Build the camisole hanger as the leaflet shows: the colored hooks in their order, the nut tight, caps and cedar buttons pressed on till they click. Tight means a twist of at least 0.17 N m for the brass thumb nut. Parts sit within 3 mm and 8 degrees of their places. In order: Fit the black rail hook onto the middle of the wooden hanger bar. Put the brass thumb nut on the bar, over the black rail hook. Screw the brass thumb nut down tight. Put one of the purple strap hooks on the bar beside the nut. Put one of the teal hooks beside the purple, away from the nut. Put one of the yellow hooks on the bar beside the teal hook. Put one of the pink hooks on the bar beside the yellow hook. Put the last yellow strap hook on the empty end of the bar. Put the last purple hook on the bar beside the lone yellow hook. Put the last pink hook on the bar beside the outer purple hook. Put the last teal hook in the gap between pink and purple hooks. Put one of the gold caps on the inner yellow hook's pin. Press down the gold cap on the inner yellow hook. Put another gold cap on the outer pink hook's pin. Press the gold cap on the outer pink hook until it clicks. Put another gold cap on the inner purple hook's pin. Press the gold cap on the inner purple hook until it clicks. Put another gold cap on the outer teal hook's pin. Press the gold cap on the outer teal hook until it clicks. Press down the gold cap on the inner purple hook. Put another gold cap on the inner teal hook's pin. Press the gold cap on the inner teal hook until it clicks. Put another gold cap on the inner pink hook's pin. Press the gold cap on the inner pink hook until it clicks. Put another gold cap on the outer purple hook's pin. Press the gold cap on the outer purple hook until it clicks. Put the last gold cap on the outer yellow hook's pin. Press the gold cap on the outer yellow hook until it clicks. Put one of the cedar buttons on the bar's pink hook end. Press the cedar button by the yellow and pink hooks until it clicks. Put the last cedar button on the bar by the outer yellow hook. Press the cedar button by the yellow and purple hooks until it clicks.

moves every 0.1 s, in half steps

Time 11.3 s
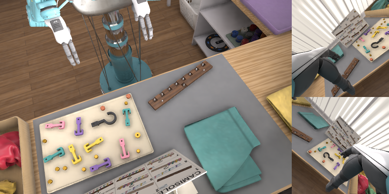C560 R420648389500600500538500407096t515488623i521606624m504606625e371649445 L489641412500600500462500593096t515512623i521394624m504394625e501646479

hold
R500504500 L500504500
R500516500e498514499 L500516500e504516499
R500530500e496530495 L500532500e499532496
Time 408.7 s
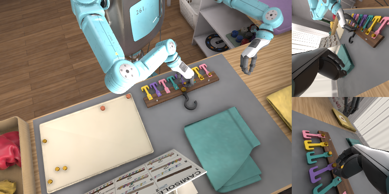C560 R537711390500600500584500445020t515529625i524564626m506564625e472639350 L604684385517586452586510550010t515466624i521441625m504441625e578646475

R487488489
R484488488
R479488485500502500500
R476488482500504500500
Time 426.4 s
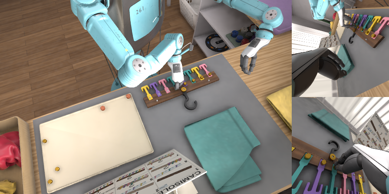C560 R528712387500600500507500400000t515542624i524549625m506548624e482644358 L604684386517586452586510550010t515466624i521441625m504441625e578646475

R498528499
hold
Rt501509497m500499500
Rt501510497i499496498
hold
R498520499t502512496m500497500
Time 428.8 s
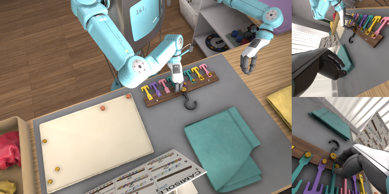C560 R528713387500600500507500400018t515530624i524563625m506563625e482645359 L604684385517586452586510550010t515466624i521441625m504441625e578646475

R500504500
hold
Rt500505500i500495500m500495500
hold
Rt500505500i500499500m500495500
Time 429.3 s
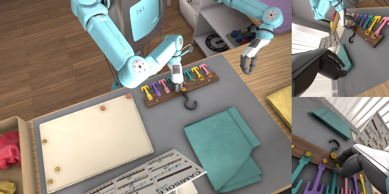C560 R528714387500600500507500400012t515533625i524560626m507560625e482645359 L604684385517586452586510550010t515466624i521441625m504441625e578646475

Rt500499500m500495500
Rt500502500i500499500m500499500
Rt501508498i499495499m500498499
Rt501514496i499492498m499496497
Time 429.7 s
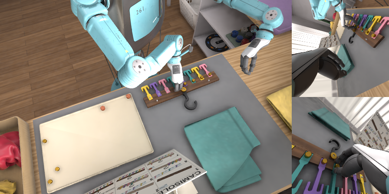C560 R528714387500600500507500400010t515533625i524559625m507558626e482645359 L604684385517586452586510550010t515466624i521441625m504441625e578646475

Rt501516494i498492497m499494496
hold
R500498500m500494498
R500496500t501511497i499494499m500496499
Rt501510497
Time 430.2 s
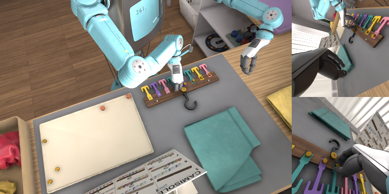C560 R528714387500600500507500400008t515536624i524559625m506557625e482645359 L604684385517586452586510550010t515466624i521441625m504441625e578646475

R502496499t501511497i499493498
Rt501512496m500495498
Rt502514495i499492497m500494497
R500498500t502515495
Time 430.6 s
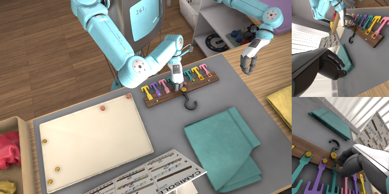C560 R528713387500600500507500400008t515535624i524558626m506557625e482645359 L604684385517586452586510550010t515466624i521441625m504441625e578646475

Ri498492497
hold
R500500500
R500502500t501513495i498493497
Rt501510497i499494498m500496498
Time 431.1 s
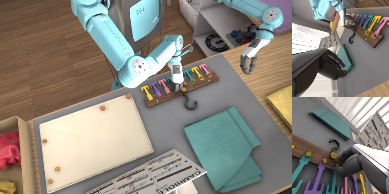C560 R528714387500600500507500400007t515535624i524558625m506557625e482645359 L604684385517586452586510550010t515466624i521441625m504441625e578646475

Rt501509497i499495498
Rt500504499i500498499m500499499
Rt501500500i499500500m500501500
Rt500499500i500501500m500501500
Rt500498500i500502500m500502500
Rt500498500i500502500m500502500
Rt500497500i500503500m500503500
Rt500498500
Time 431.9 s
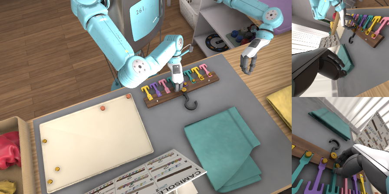C560 R528714387500600500507500400014t515532624i524562625m506560625e482645359 L604684385517586452586510550010t515466624i521441625m504441625e578646475

Rm500502500
Rm500502500
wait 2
R498498501
R498494499
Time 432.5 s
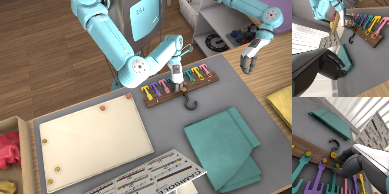C560 R527713387500600500507500400018t515531624i524563625m506563625e482645359 L604684385517586452586510550010t515466624i521441625m504441625e578646475

R498492499
R497490497e503488495
R497488497
R495488495t500499500
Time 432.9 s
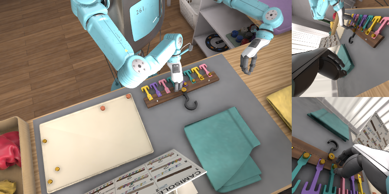C560 R527711386500600500507500400018t515531624i524563625m506563625e482643358 L604684385517586452586510550010t515466624i521441625m504441625e578646475

R490490493
R487488491
R485486490
R482486488500498500500
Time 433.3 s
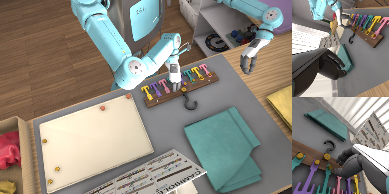C560 R524708384500600500507500400018t515530624i524563625m506563625e479642355 L604684385517586452586510550010t515466624i521441625m504441625e578646475

R479488483
R474488480500498500500
R469488478500496500500
R466488476i500501500m500501500
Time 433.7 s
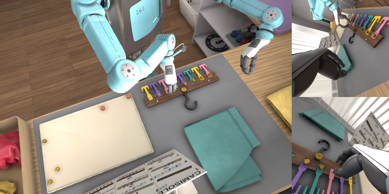C560 R518706380500600500510500400018t515530624i524563625m506563625e473640351 L604684385517586452586511550010t515466624i521441625m504441625e578646475

R461490472500496500500e463480473
R458490468500496500500
R452490463500496500500
R447488461500496500500
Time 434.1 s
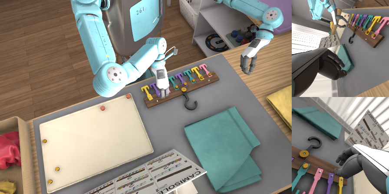C560 R508703373501600500512500401019t515530624i524564625m506564625e463635345 L604684385517586452586510550010t515466624i521441625m504441625e578646475

R443490458501496502500
R440492455499496502500e423470476
R437492453500496500500
R432492450500496500500
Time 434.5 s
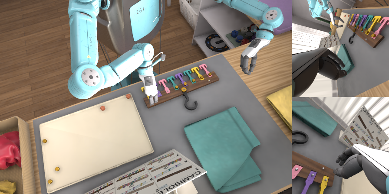C560 R495702363500600500516500401019t515530624i524564625m506564625e446630340 L604684385517586452586511550010t515466624i521441625m504441625e578646475

R427494448500496500500
R426496444500496500500t500499500e385462503
R424496442500496500500
R422496443500496500500
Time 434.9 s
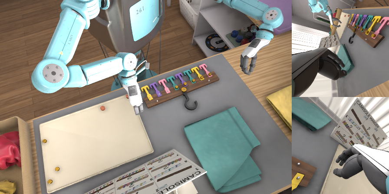C560 R479700351500600500519500402020t515529624i524564625m506564625e421622340 L604684385517586452586511550010t515466624i521441625m504441625e578646475

R419496442500496500500
R416498438498496501500
R416500436498496501500
R416502436500496500500
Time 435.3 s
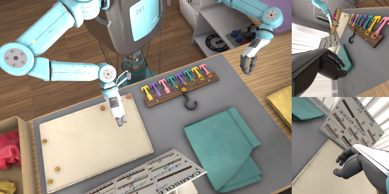C560 R461700338500600500522500402020t515529624i524564625m506564625e395616352 L604684385517586452586511550010t515466624i521441625m504441625e578646475

R416502438500496500500e415480574
R417502440500496500500
R421502439500496500500
R421502439500496500500i500501500m500501500
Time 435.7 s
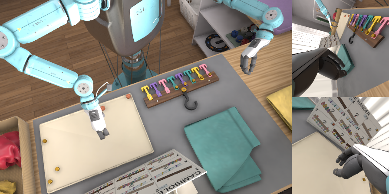C560 R445701327500600500525500403020t515529624i524564625m506564625e381611367 L604684385517586452586510550010t515466624i521441625m504441625e578646475

R421504441499496498500e475486536
R424506442499496498500
R427506446498496501500
R430506449
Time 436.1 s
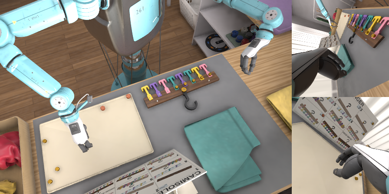C560 R427702314500600500528500404021t515529624i524565626m506565625e377608372 L604684385517586452586510550010t515466624i521441625m504441625e578646475

R435504452500496500500
R438506455500496500500
R443508458500496500500
R447508461500496500500
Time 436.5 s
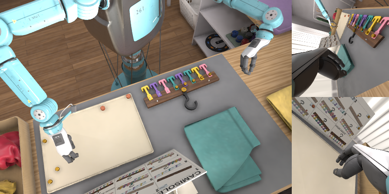C560 R414704304500600500531500405021t515529624i524565626m506565625e378604370 L604684385517586452586510550010t515466624i521441625m504441625e578646475

R452508463500496500500
R455508467498496501500t500499500
R460510470498496501500
R463510473500496500500
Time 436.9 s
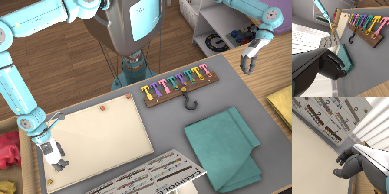C560 R405705298500600500534500406022t515529624i524565626m506565625e382603365 L604684385517586452586510550010t515466624i521441625m504441625e578646475

R468510476
R471510479500498500500
R476508482500496500500
R481508485
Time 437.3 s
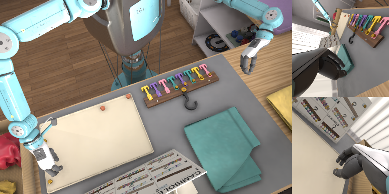C560 R399707294501600500536500407022t515528624i524565626m506565625e386604360 L604684385517586452586510550010t515466624i521441625m504441625e578646475

R484508486
R487508489498498501500i500501500m500501500
R490508493
R492508494
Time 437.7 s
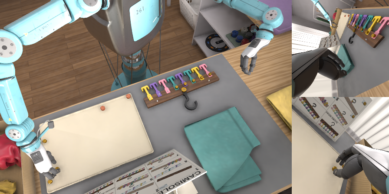C560 R396709291500600500538500407023t515528624i524566626m506566625e388606359 L604684385517586452586510550010t515466624i521441625m504441625e578646475

R495508495
R495508497
R498506499
R500504500
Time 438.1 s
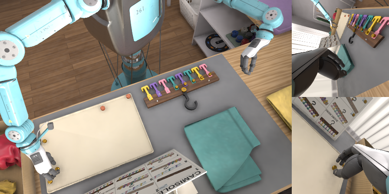C560 R395711291500600500538500407023t515528624i524566626m506566625e389608358 L604684385517586452586510550010t515466624i521441625m504441625e578646475

R500502500
hold
hold
R500506500
R500510500
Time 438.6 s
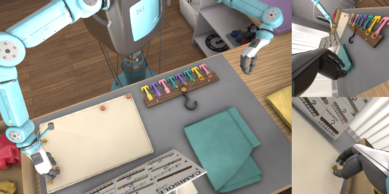C560 R395712291500600500538499407023t515528624i524566626m506566625e389609358 L604684385517586452586510550010t515466624i521441625m504441625e578646475

R499514498
R499516498
R500516500
R500512500
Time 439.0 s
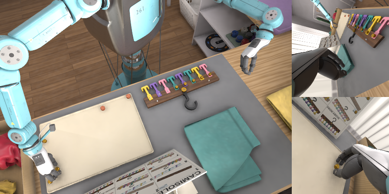C560 R395715291500600500538500407023t515528624i524566626m506566625e390611356 L604684385517586452586510550010t515466624i521441625m504441625e578646475

R500506500
hold
hold
Rt501502500i500497500m500498500
Rt501505500i500494500m500496500
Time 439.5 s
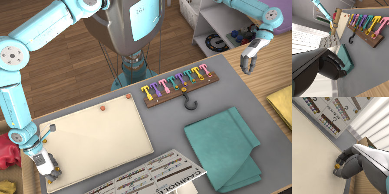C560 R395715291500600500538500407021t515529624i524564626m506565625e390612356 L604684385517586452586510550010t515466624i521441625m504441625e578646475

Rm500496500
Rt500504500i500494500m500495500
Rt500504500i500494500m500495500
Rt500504500i500494500m500495500
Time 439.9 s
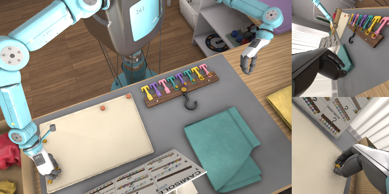C560 R395715291500600500538499407011t515533625i524558626m506559625e390612356 L604684385517586452586510550010t515466624i521441625m504441625e578646475

Rt500499500i499497500m500495500
Rt500506498i499496498m500498499
Rt501514495i498494497m500496497
Rt502521493i498492496m499494496
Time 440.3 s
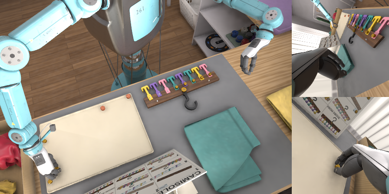C560 R395715291500600500538500407008t515534624i524556625m506558625e390612356 L604684385517586452586510550010t515466624i521441625m504441625e578646475

Rt502519493
Rt502516495i498492497
R500498500t502512496i499493498m500494498
R500496500t502510497i499494498m501495498
